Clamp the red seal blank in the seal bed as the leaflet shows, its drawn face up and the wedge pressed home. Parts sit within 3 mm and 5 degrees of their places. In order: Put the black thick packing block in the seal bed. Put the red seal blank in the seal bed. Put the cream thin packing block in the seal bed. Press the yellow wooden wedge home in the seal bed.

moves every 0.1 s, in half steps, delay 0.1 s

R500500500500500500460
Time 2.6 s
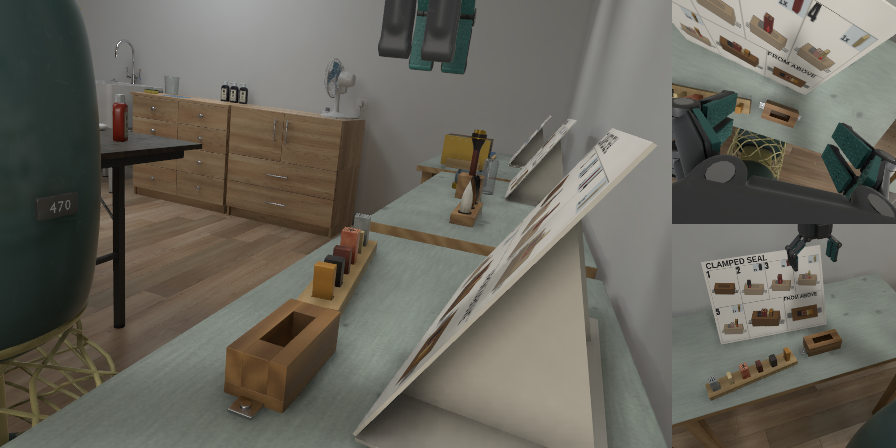C516 R518494354500600500469500405112e406391348

R497508511500492500460
R492522531500482500460
R488538552500464500460
R485548569500442500470
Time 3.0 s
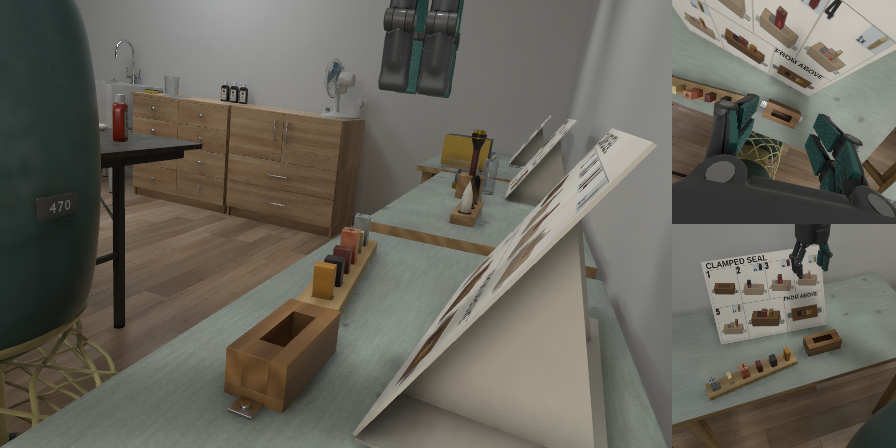C516 R517497358500600500478500402065e407391347

R482554578500430500500
R479558581500424500500
R481558582500420500500
R482558581503420500500
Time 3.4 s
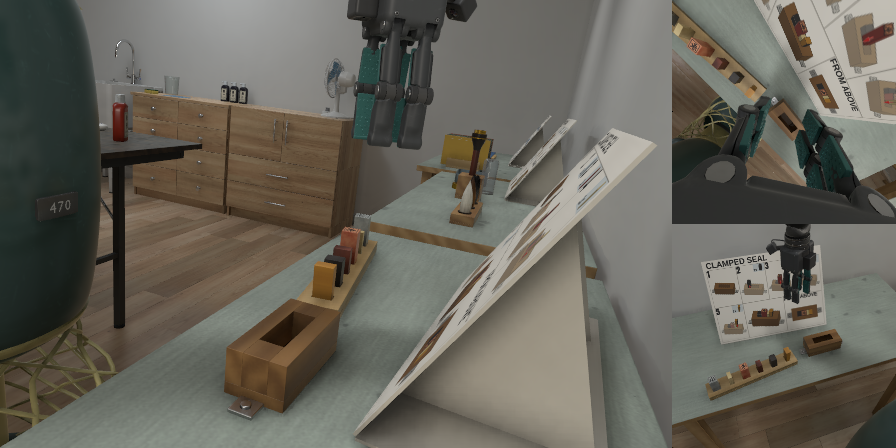C516 R513509375500600499531499405044e412393343

R482560578503420500500
R481560576500422500500
R479566575500424500500
R481572574501426501500
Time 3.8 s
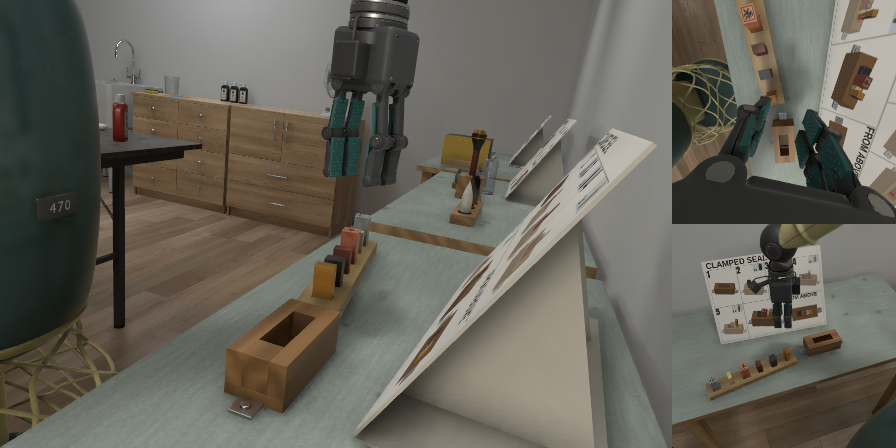C516 R509522392500600499579499439044e422398339

R483576562503438500500
R485576550503458500500e559532508
R488562535501478499500e544524512
R494542517500492500500e527516513
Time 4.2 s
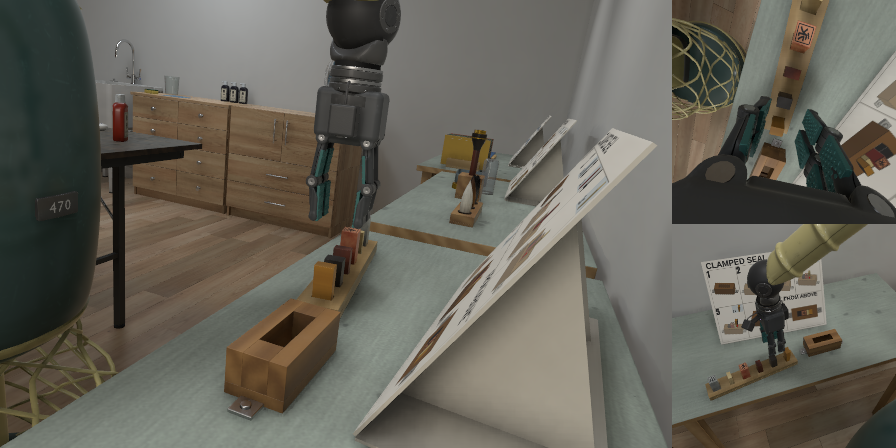C516 R505538405500600500597500475044e436405340

R499522504e514508508
R501510501e507504501
R503504500e503502500
hold
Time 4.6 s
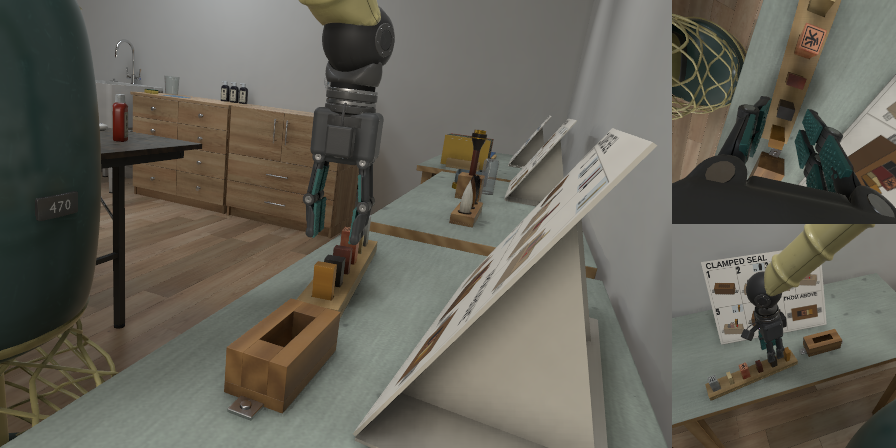C516 R505543406500600499597500477044e440407342

hold
R500502500
R503522497
R506544494
R504546496
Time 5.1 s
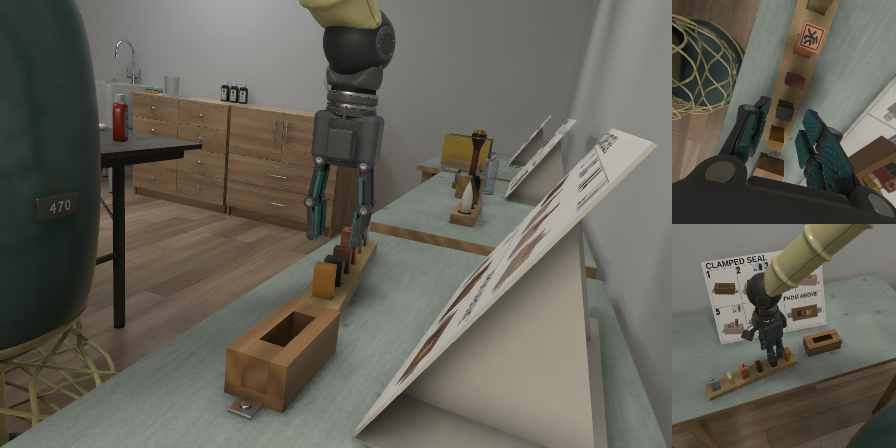C516 R505545406500600499597500477044e441408342

R501532499
R499516501
R499508501
R500504500
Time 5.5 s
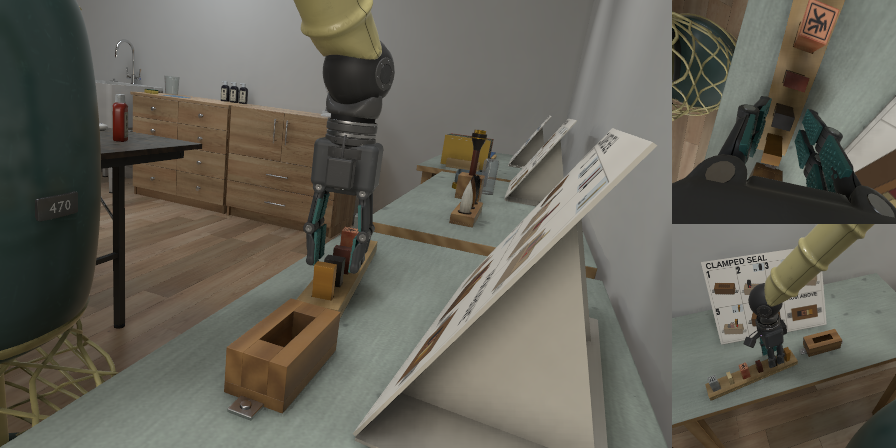C516 R506552405500600499597500477044e445410345

hold
R500500500500500500471
hold
hold
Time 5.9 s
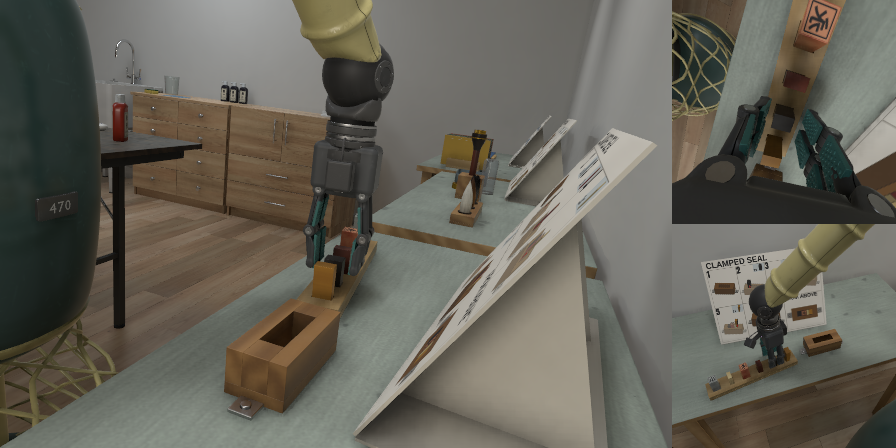C516 R506553405500600499597500477044e446410345

hold
hold
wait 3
R501488501
R500476503
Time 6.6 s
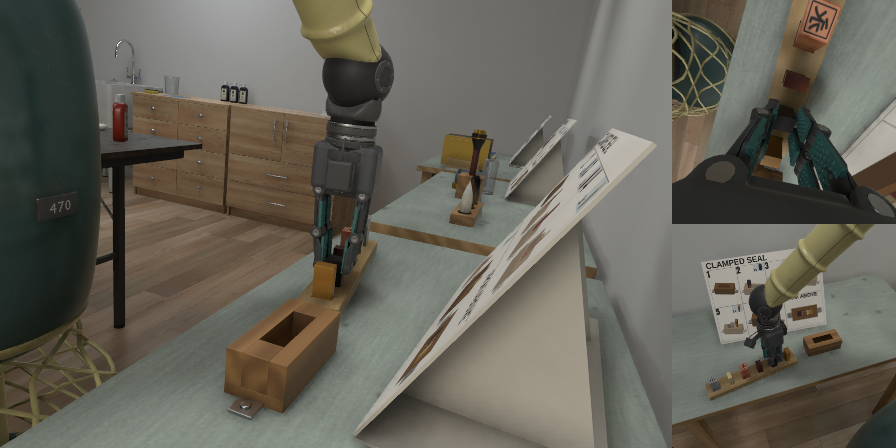C516 R506553405500600499597500477024e446410345

R499464501
R500460500
R501464501
R500476500
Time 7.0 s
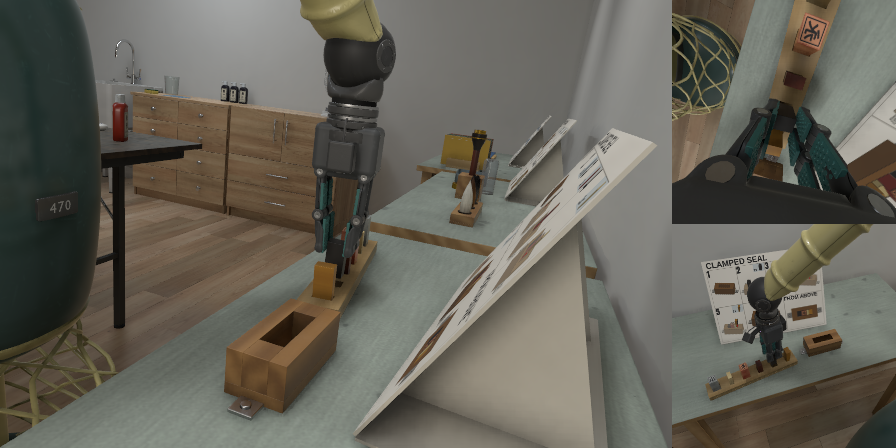C516 R506546405500600500597500477024e442408343

R499488501
hold
R500500500
hold
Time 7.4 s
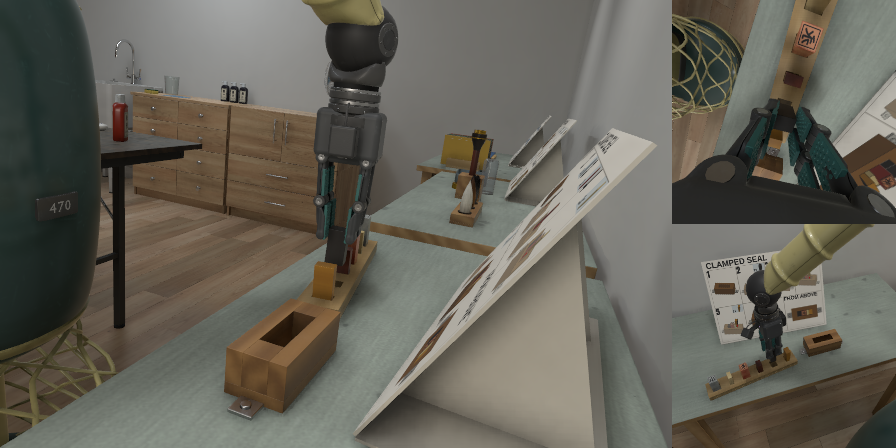C516 R506543406500600499597500477024e440407342

R500496497
R497478483
R494456463
R490442434501502501500
R487440408503504506500
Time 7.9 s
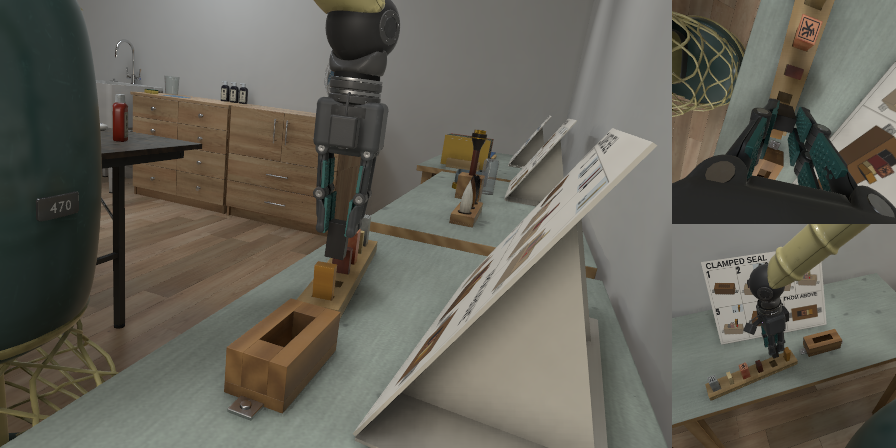C516 R505538402500600500597500477024e437405337

R485456390503508514500
R484478380503512520500
R482500384506512523500
R481516397506512523500e497536407
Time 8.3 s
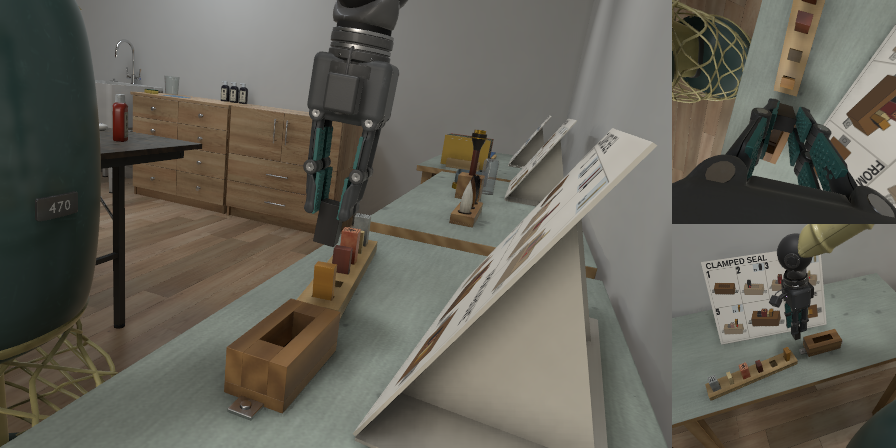C516 R502528379492600503595508471024e427405316

R485538424504510518500e514536435
R494552455503508514500
R497550483
R500538497
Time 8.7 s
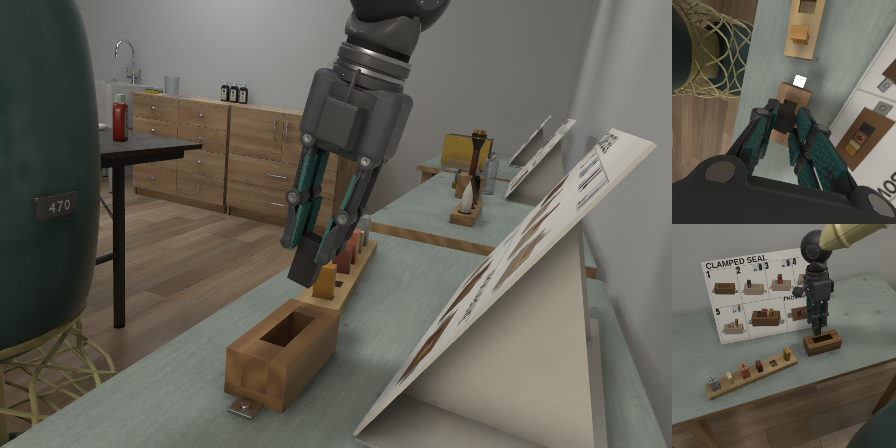C516 R499535362479597509591523465024e428413301

R500524500
R501510501
hold
R500500500
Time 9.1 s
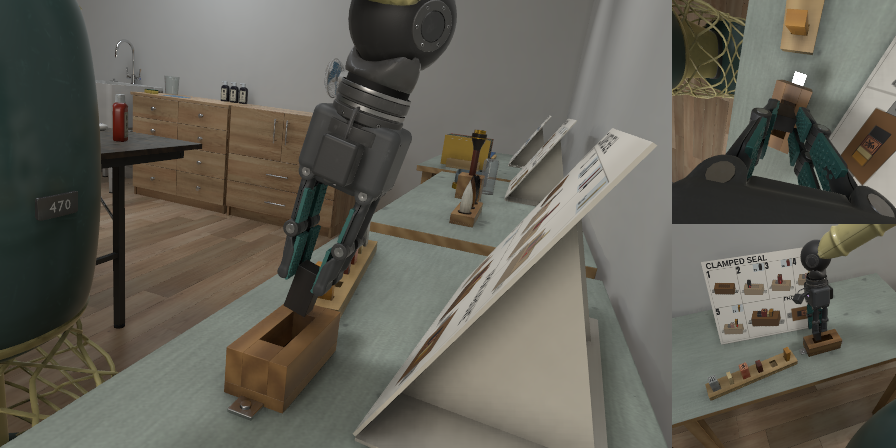C516 R499541362478597508591523464024e432414301

hold
hold
R499506499
R497512497500502500500
R500512497
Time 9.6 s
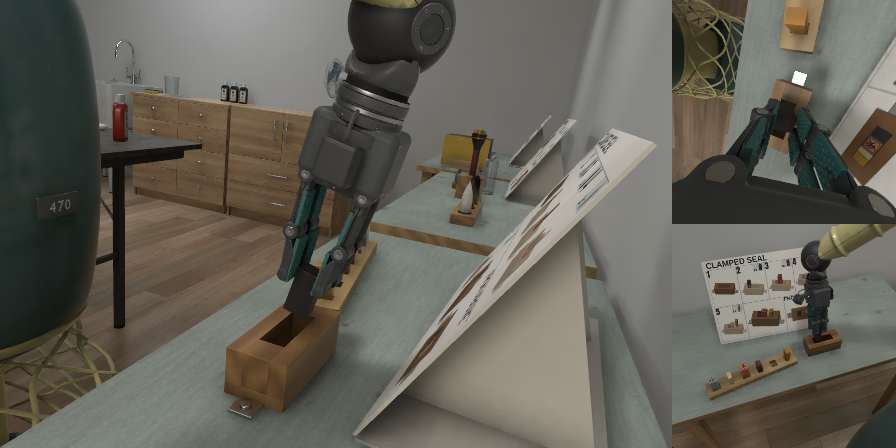C516 R499542362479597508591523464024e432415301

R504506499
R507502499
R507502499500500497500
R499502501497500489500
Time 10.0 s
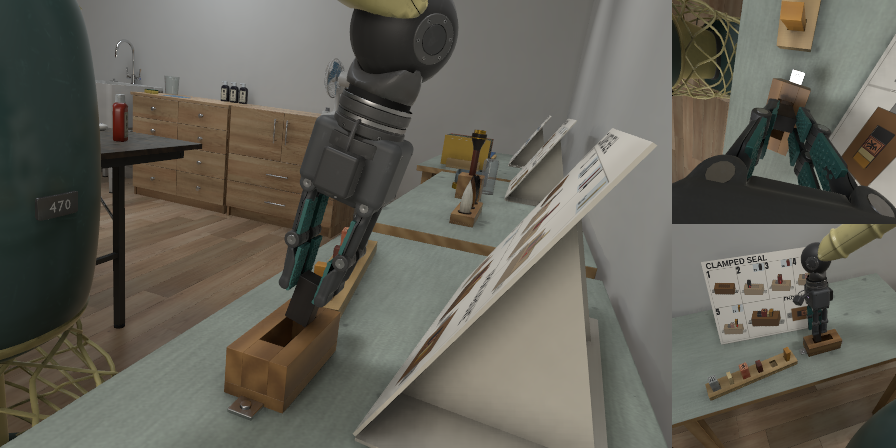C516 R500543361478597509590523464024e433415301

R493506504491500477500
R490510507489500475500
R492514509491500477500
R494520506493500482500
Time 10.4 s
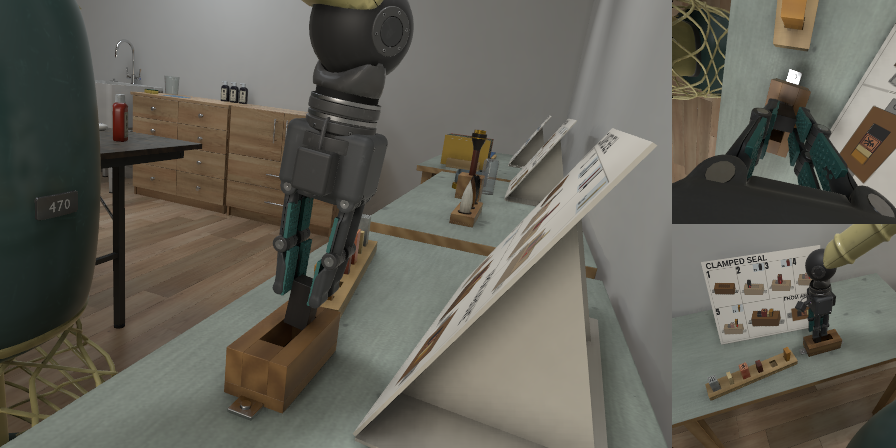C516 R498545362492600503592508463024e428410307

R499526504494500486500
R501524504
R501522501499500496500
R500516500
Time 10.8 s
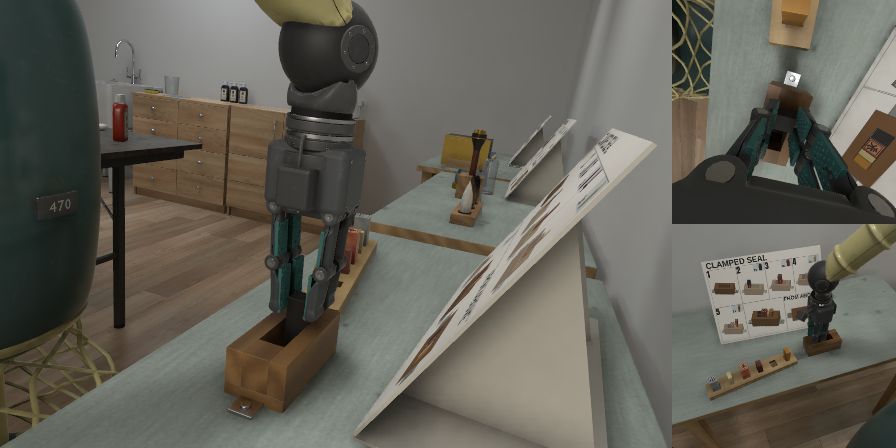C516 R497550363500600500593500463024e428406315

R501510501
R501504501
hold
hold
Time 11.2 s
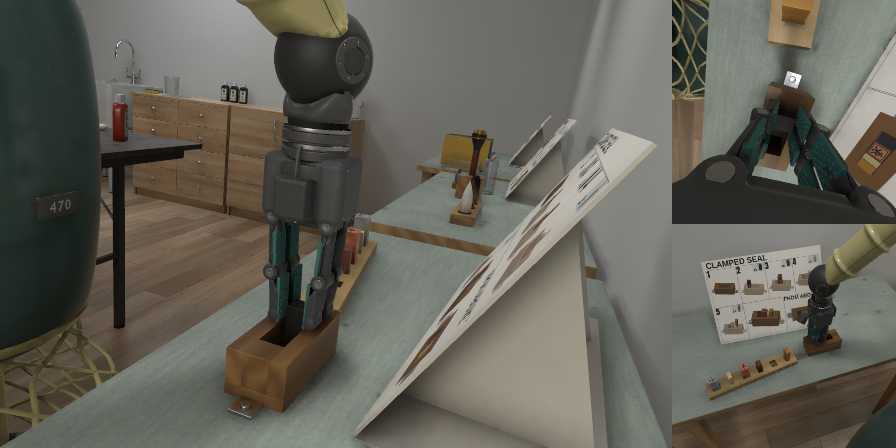C516 R497552363501600500593499463024e429406317

R500500500500500500514
R500500500500500500512
hold
hold
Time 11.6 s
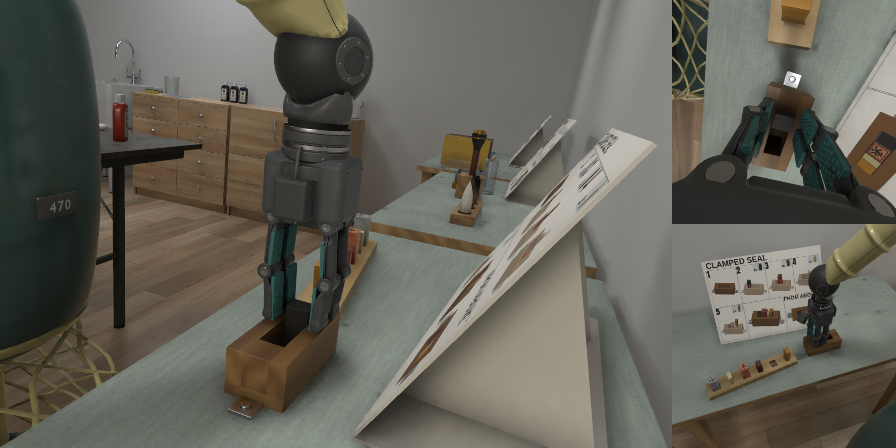C516 R497552363501600500593499463037e429406317

hold
hold
R501474501500500500508
R503448508
R506436531500498500500
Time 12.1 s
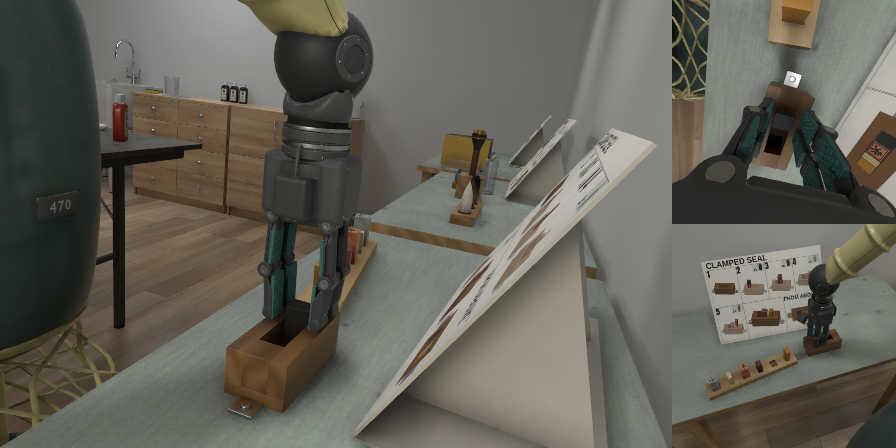C516 R497550363501600500593499463039e428406316

R512440556499496501500e486488517
R519458586499494501500e514494540
R520478605500494500500e534500559
R522492614500494500500
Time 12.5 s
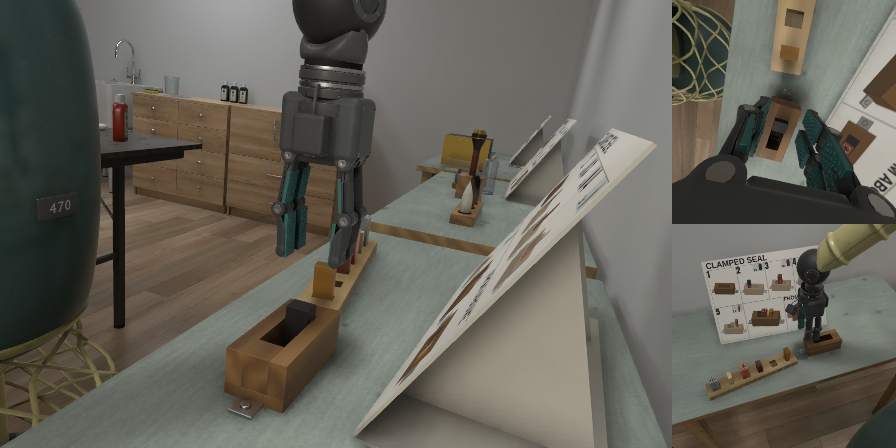C516 R500538375501600500594499465045e425403320

R521498616501492501500
R522498614501492501500
R526498613501492501500
R523500613501492501500
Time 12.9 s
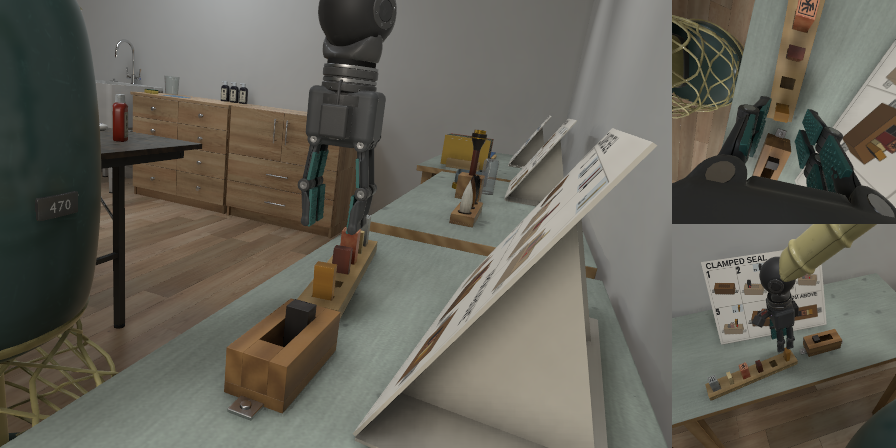C516 R504536399500600499596499470045e434404336

R519504609501492499500
R518514599501494499500
R518526582
R516534549
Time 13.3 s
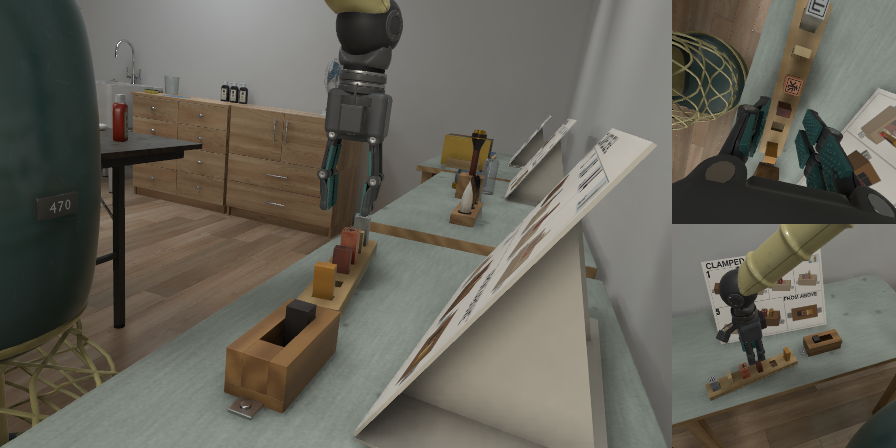C516 R509537423500600499597500476045e443408353

R507532521
R501520504
R500510500
hold
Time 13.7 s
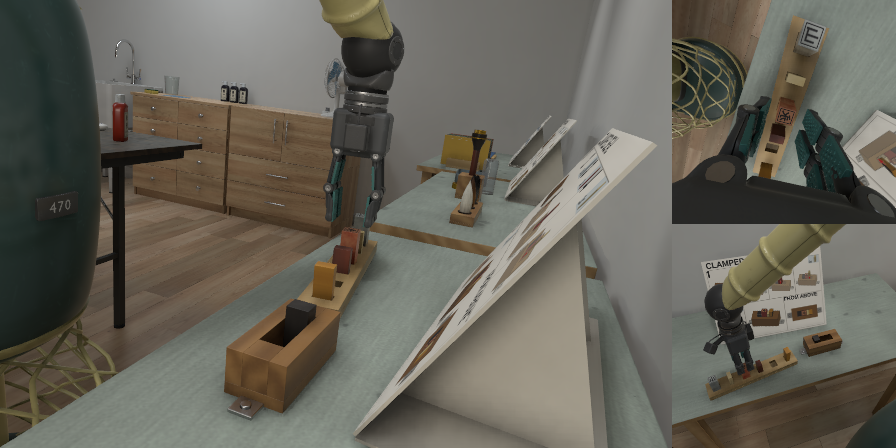C516 R511543430500600499597500476045e448411360

R500500500500498500500
hold
hold
R503512500
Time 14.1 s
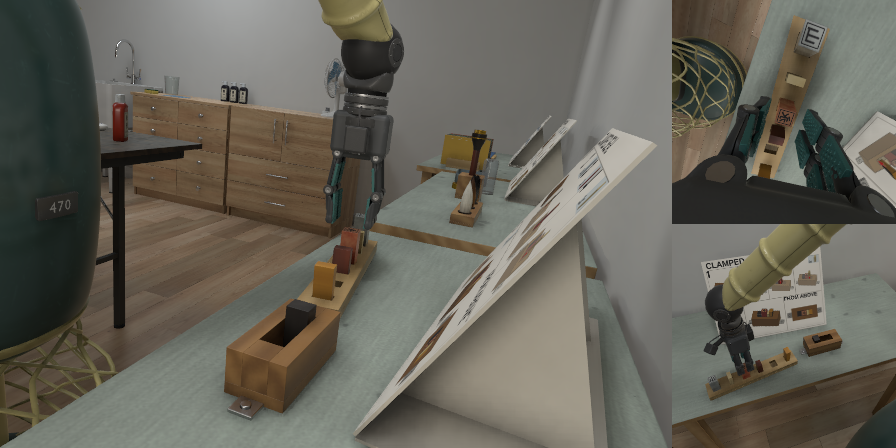C516 R511544430500600500597500477045e448412360

R504524501
R504524501e517512500
R501514501e511510497
R500510500e506506500
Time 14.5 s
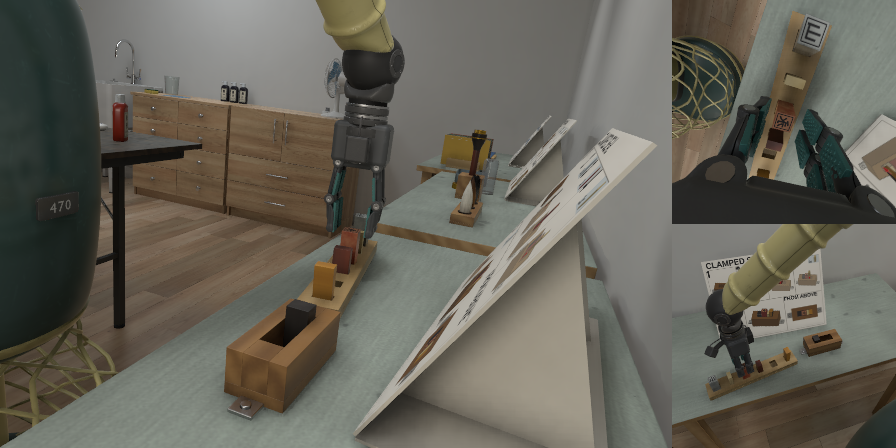C516 R512548430500600499597500477045e451413360

R500510500e503504503
Re501500501
hold
R500498500500498500471
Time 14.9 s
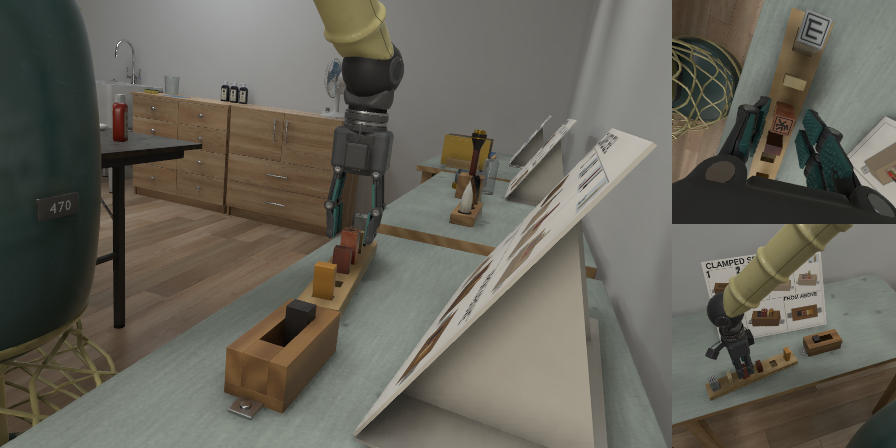C516 R512549430500600500597500477045e451414361

hold
R500500500500500500500
hold
hold
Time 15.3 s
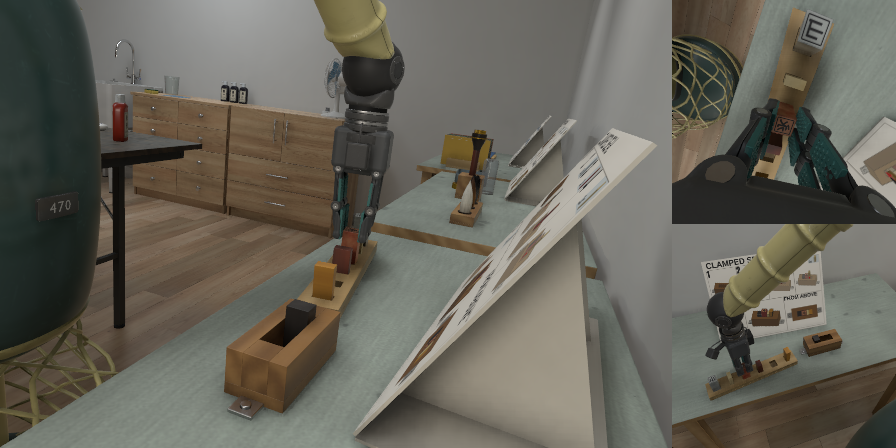C516 R512549430500600500597500477025e452414360

hold
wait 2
R499490501
R497478500
R499464499
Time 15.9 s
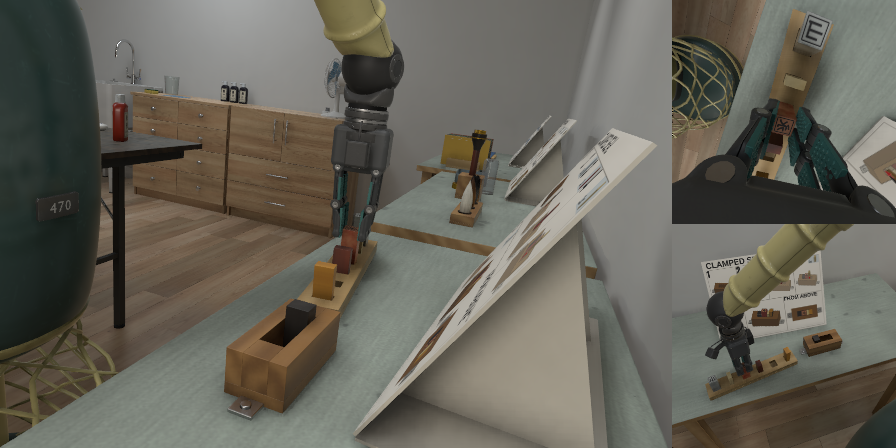C516 R512548430500600500597500477025e451414360

R501458499
R503464500
R500476503
R499488501
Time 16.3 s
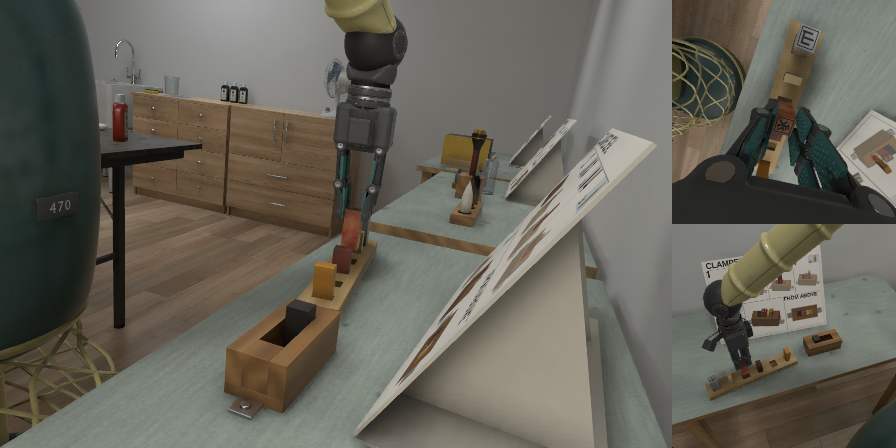C516 R512540430500600500597500477025e448411358

hold
hold
hold
R496486482
R491468460
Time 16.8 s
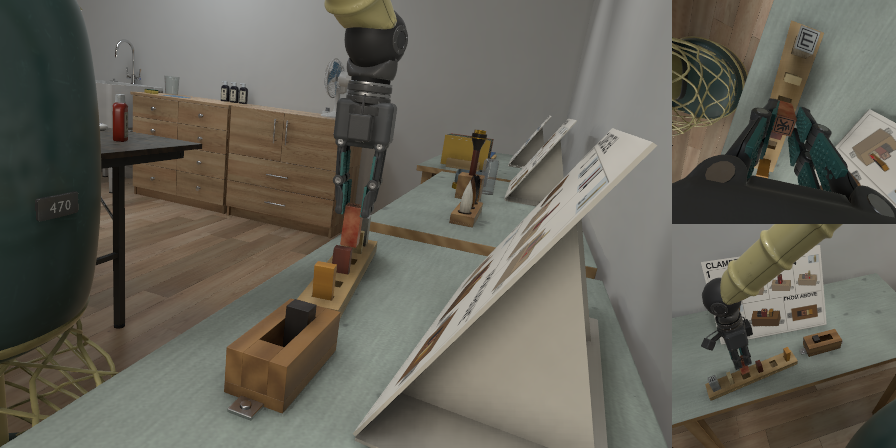C516 R512540430500600500597500477025e447411357

R485452435
R482448415500502503500
R481452403501504507500
R481462394501506510500
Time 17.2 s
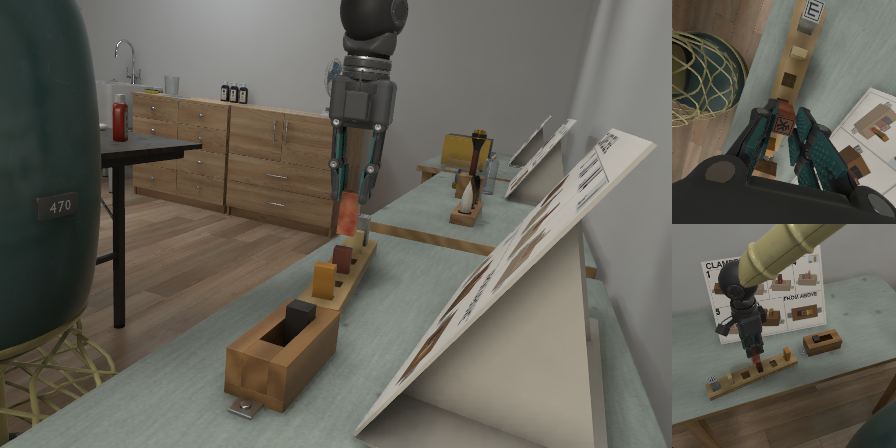C516 R509531417500600500597500477025e439406345

R481476388503506511500
R479488387503506511500
R481492386501508513500
R481494386501508513500e470514408
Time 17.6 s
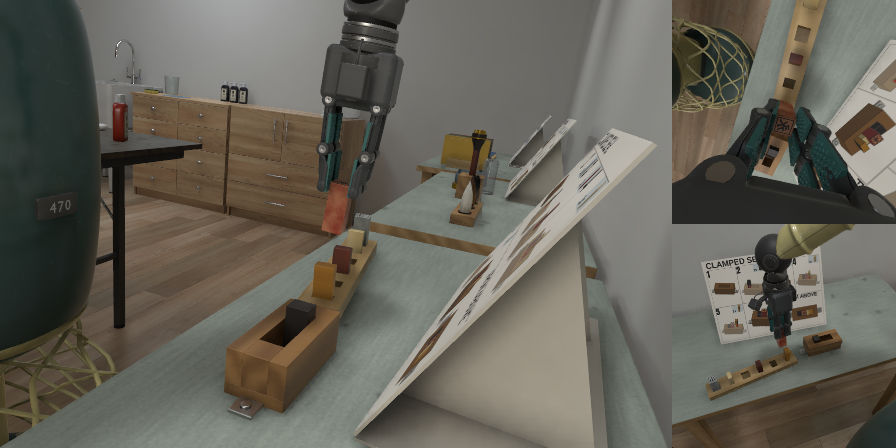C516 R505525393493600503596508473025e431405324

R481496388501508513500e470518408
R478502391501508513500
R481516400503508511500
R485530415503506511500
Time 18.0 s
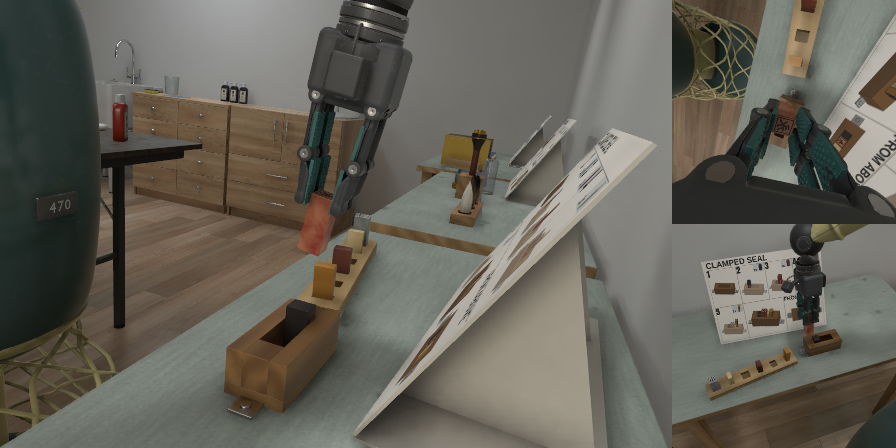C516 R500525369484599506593517467025e424409304

R491548443501504510500
R497558475500502506500
R500548494
R500532500
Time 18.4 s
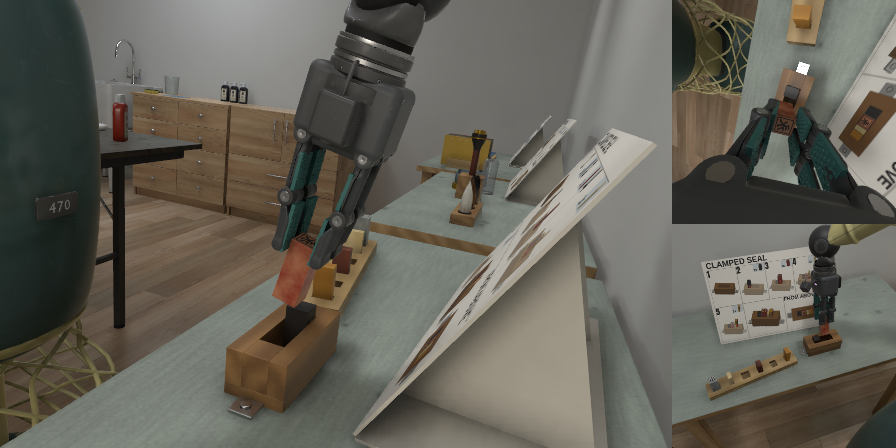C516 R498534356478597509591523464025e425414295

R500516500500502500500
R501506501
hold
hold
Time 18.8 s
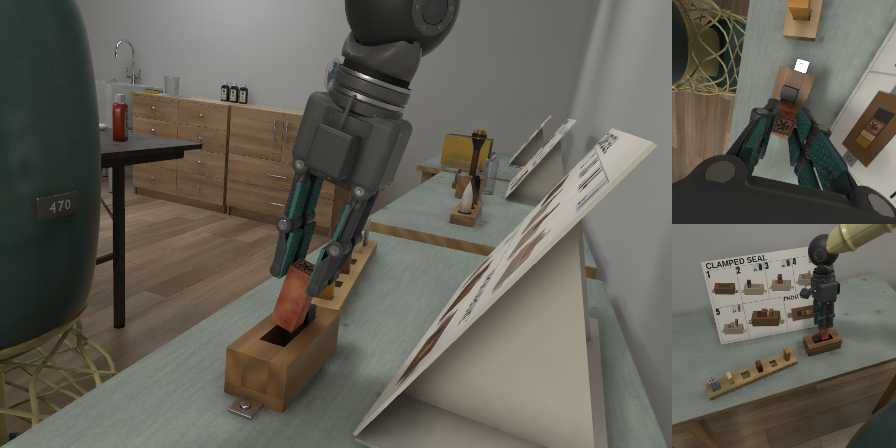C516 R498539356478597509590524464025e428415296

hold
R500502503
R499506504
R500508503
R503506500
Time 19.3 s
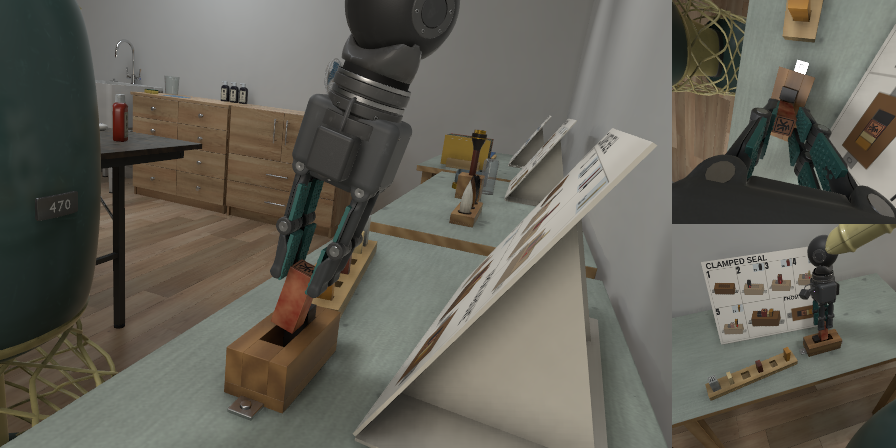C516 R498539357478597509590523464025e428415296

R507504499
R507504499
R497504503496500490500
R489506506491500477500
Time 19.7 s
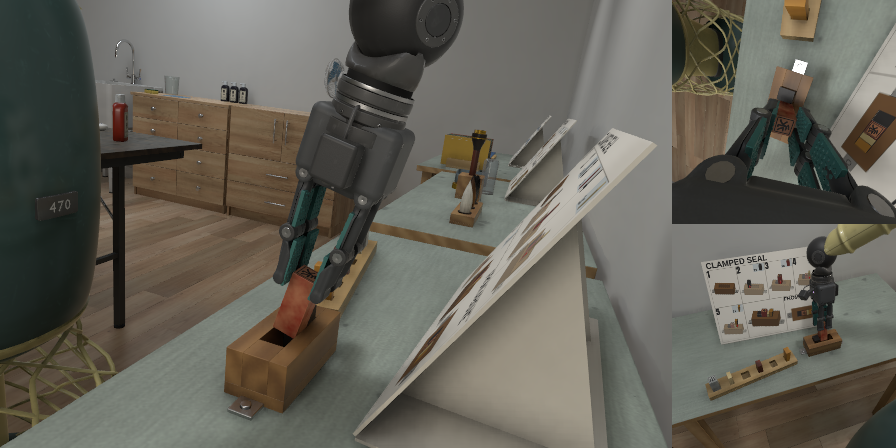C516 R499540357478597509590524464025e430416296

R486508506490498473500
R489512506491500477500e475470531
R492520506494500483500e487480530
R493522507496500487500e496486530
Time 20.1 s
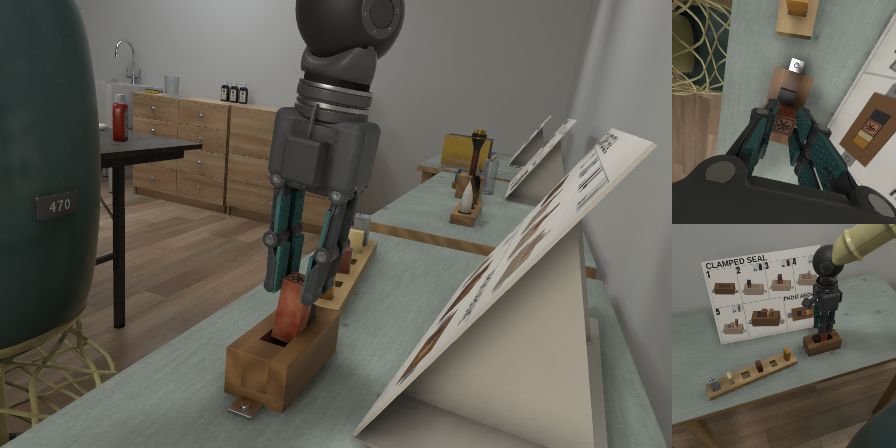C516 R496543358494600503593507463025e423409303

R497524506496500493500e504492527
R499520504e510498518
R499512501
R499508501501500499500
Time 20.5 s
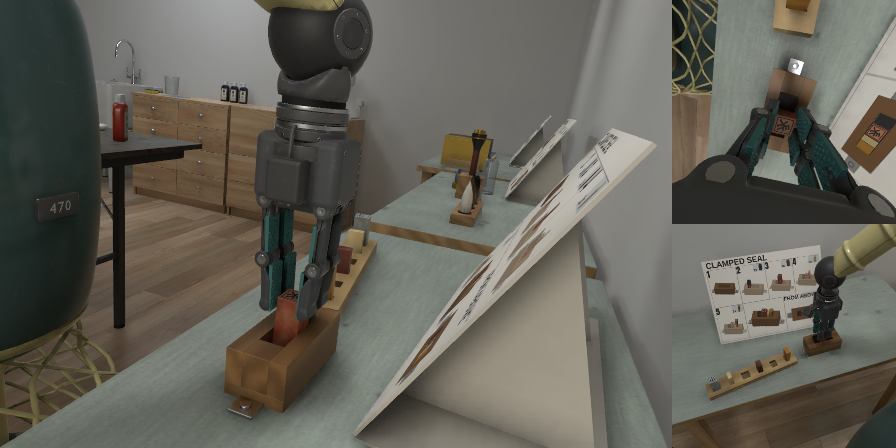C516 R495547359500600500593500463025e424407308

hold
hold
R499502501500500500515
R499502501500500500511
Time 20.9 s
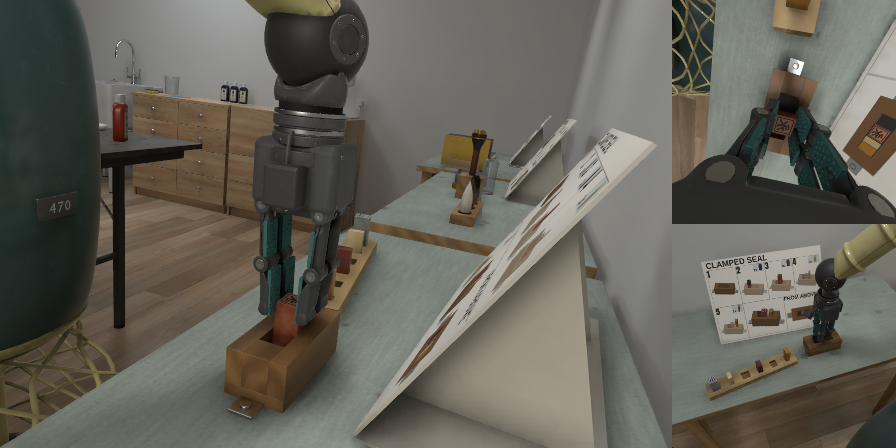C516 R495548359501600500593499463025e424407309

hold
hold
hold
hold
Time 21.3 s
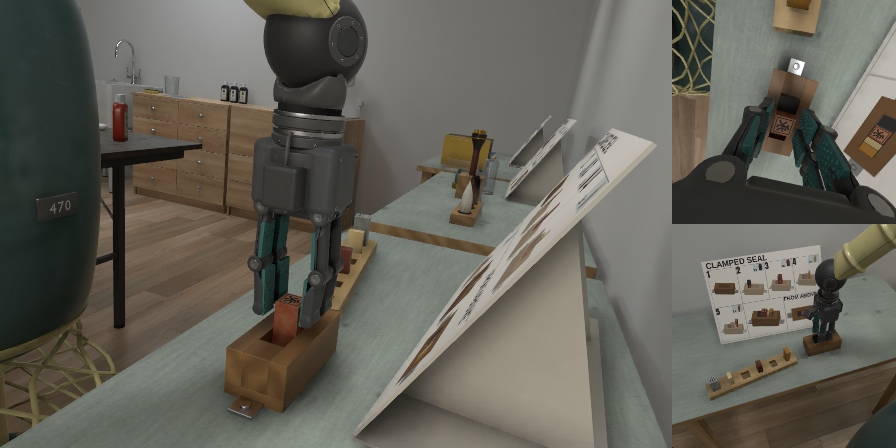C516 R495549359501600500593499463036e424407309

R503476506500500500508
R503454514
R506446534500498500500
R513452558
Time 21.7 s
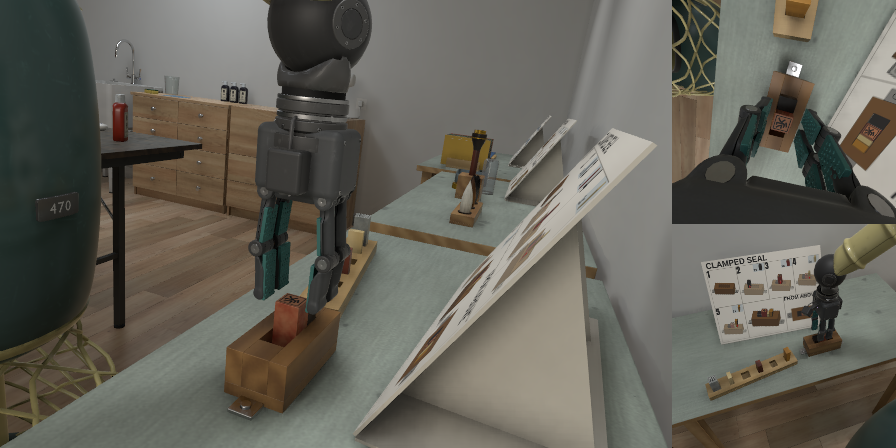C516 R496544360501600500593499463044e422406309

R525470586499496501500
R528486609499494501500
R525496617501492501500e554504568
R522498614503492500500e551508565
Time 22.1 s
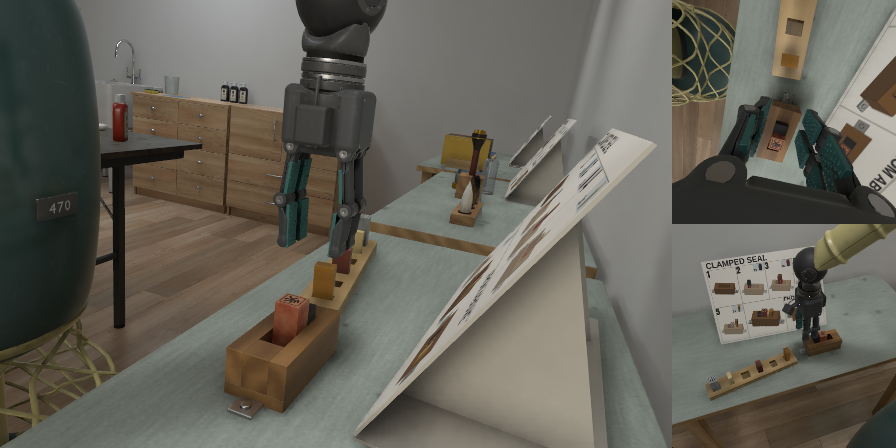C516 R500536378501600499594499465044e426404320

R525502612501494499500e549510570
R526506613500494500500
R528506614501494501500
R526504613503494500500
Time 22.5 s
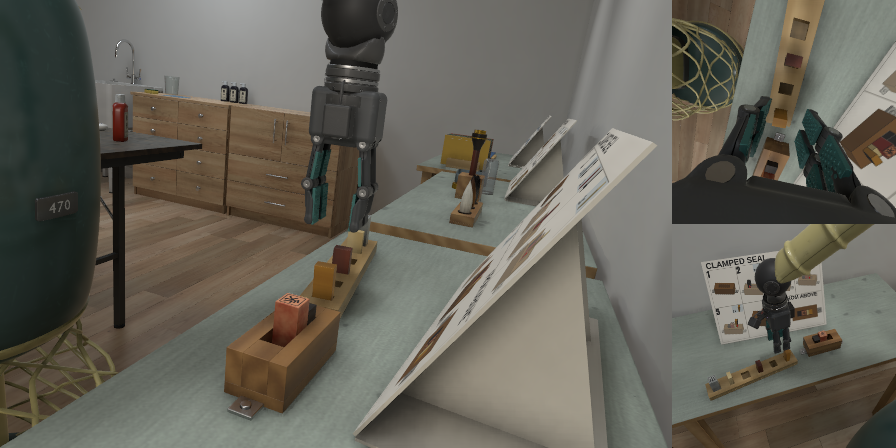C516 R505537402500600499596500470044e437406336

R523504613501494499500
R523506613501494499500
R520516599501494499500
R516526578
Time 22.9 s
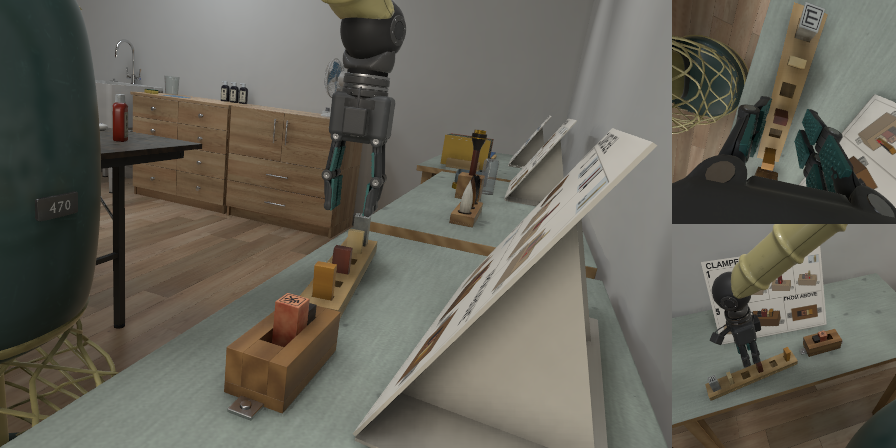C516 R511538427500600499597500475044e446410354

R510530547
R507526518
R504518501
R503508497
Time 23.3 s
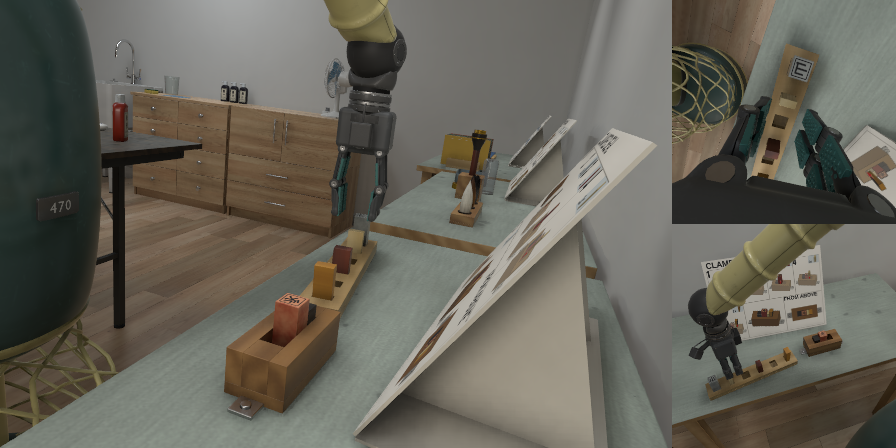C516 R513544438500600499597500476044e451415364

hold
hold
hold
R501520496
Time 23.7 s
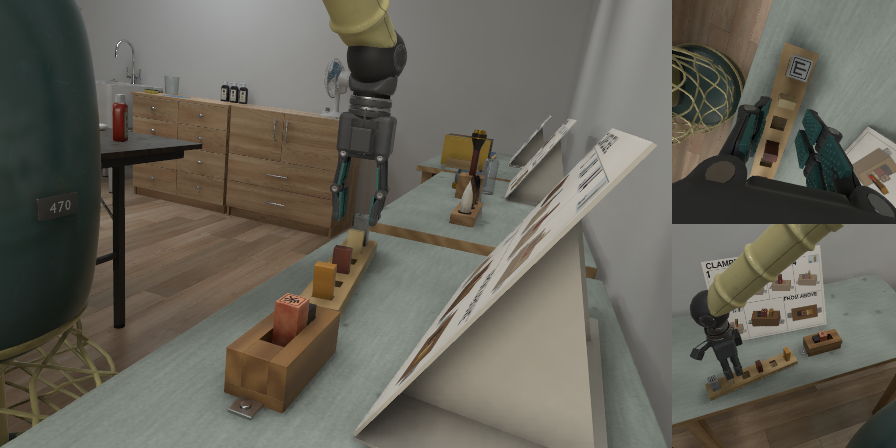C516 R514545438500600500597500476044e452415364

R500540494
R500540494
R499526496
R499514499
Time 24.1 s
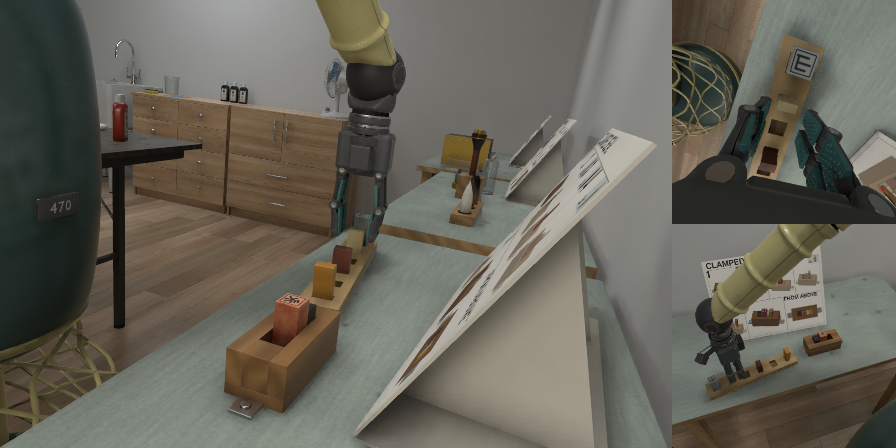C516 R514551437500600500597500476044e454417365

R500510500
hold
hold
R500498500500500500471
